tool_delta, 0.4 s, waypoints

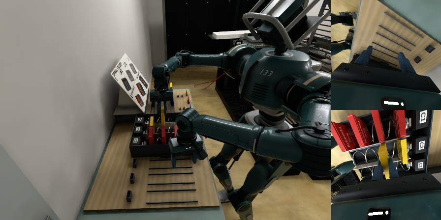R -38 494 731, 0 99 -11, -100 0 -1, 15. L 46 529 440, -4 100 5, -96 -3 -26, 72. Base. Camera 678, -3 55 84, 100 5 0

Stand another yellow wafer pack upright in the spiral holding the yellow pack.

R496500514500500500496 L500500500500500500499 B500500500
